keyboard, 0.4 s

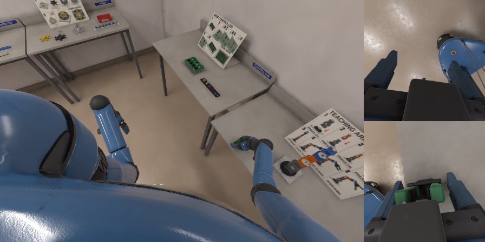R 369 911 392, -28 85 45, 86 0 51, 78. L -350 727 395, 0 100 0, 94 0 -34, 94. Base. Camera 1681, 0 85 52, 100 0 0

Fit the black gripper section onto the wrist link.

R> x60
